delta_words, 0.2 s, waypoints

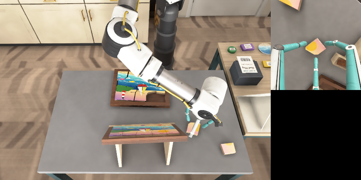R 251 882 395, 0 100 0, -100 0 -1, 69, tips 0 -41 199, 35 20 199, -35 20 199. Base. Camera 1734, -1 83 56, 100 2 0

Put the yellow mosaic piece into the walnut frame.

R right 1 down 10 away 1 open 1t500500500i500500500m500500500 B500500500
